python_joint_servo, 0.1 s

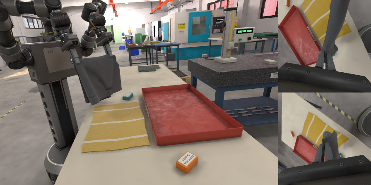R joints 137 16 -115 95 -71 24 78, 580 -142 321, 34 0 -94, -94 0 -34, 7. L joints 143 4 -126 92 -55 32 -93, 580 79 320, 34 0 -94, -94 0 -34, 7. Torso joints 644. Base. Camera 1345 -584 444, -60 72 -35, 78 62 -7
right.servo_j([2.385, 0.277, -2.006, 1.653, -1.233, 0.421, 1.355])
right.gripper.move(0.007)
left.servo_j([2.489, 0.070, -2.208, 1.602, -0.964, 0.550, -1.627])
left.gripper.move(0.007)
torso.move(0.644)
base.move(0.000, 0.000, 0.000)

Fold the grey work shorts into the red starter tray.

right.servo_j([2.387, 0.276, -2.004, 1.656, -1.235, 0.420, 1.360])
right.gripper.move(0.004)
left.servo_j([2.492, 0.073, -2.206, 1.609, -0.965, 0.547, -1.626])
left.gripper.move(0.005)
base.move(0.003, 0.000, -0.118)
